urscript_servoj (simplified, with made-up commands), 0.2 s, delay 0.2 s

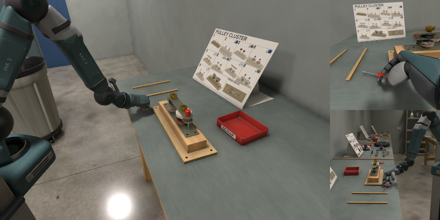R joints 37 29 133 -37 58, 506 -294 18, 69 12 -72, 17 -99 0, 3, tips 16 33 124, 16 58 125, 6 45 63. Torso joints 580. Base. Camera -321 -594 505, 84 20 -51, 19 -98 -7
servoj([0.6519, 0.5073, 2.3140, -0.6409, 1.0180])
rq_move(246)
set_thumb([0.016, 0.033, 0.124])
set_index([0.016, 0.058, 0.125])
set_middle([0.006, 0.045, 0.063])
set_torso([0.580])
set_base([0.000, 0.000, 0.0000])

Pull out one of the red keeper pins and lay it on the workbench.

servoj([0.6520, 0.5082, 2.3135, -0.6406, 1.0172])
rq_move(221)
set_thumb([0.016, 0.023, 0.124])
set_index([0.015, 0.068, 0.125])
set_middle([0.006, 0.044, 0.065])
set_base([0.000, 0.000, -0.0001])
